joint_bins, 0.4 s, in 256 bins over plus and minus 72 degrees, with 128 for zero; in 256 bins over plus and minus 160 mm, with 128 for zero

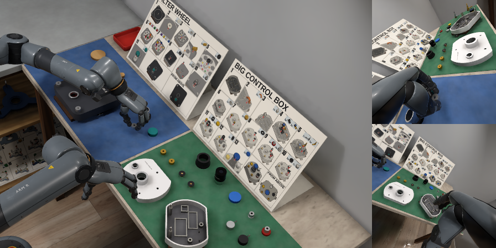R joints 77 120 -63 120 -78 60 -156, 465 -317 1095, 0 0 -100, 100 0 0, 96, tips 17 -13 122, 29 106 123, 6 107 125, -18 107 121. L joints 56 47 -54 100 59 -62 24, 646 65 912, 0 0 -100, -81 59 0, 13, tips 17 -32 123, 25 -62 125, 6 -62 124, -13 -41 60. Torso joints 600. Base. Camera 291 -1117 2180, 30 64 -71, 93 -35 8

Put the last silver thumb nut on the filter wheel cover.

128 128 128 128 128 128 128 255 128 128 128 128 128 128 128 128 128 128 128 128 127 139 136 135 138 124 123 0 128 128 128 128 128 128 128 128 128 128 128 128 128 128 128 128
